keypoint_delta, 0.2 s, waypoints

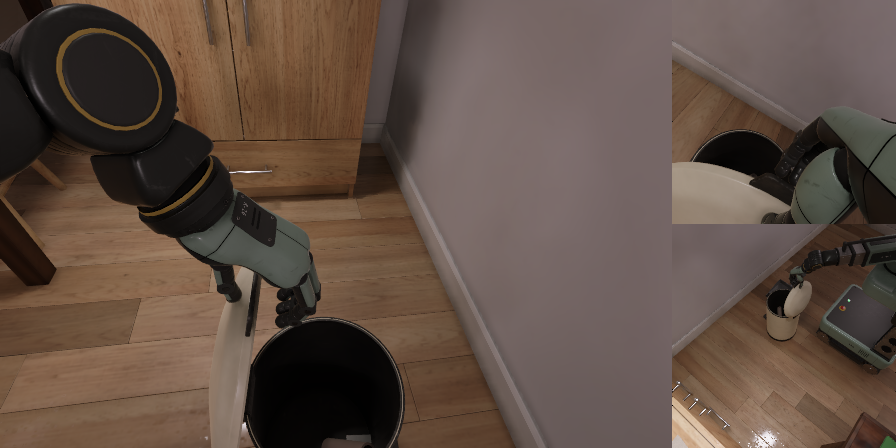R -57 308 204, -17 99 -1, 98 17 5, 36, tips 15 22 124, 21 72 125, 4 72 125, -12 72 122. Camera 900, 5 70 71, 100 -7 0

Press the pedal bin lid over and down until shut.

R523504499494497502485500501t500500501i500500500m500501500r500500500
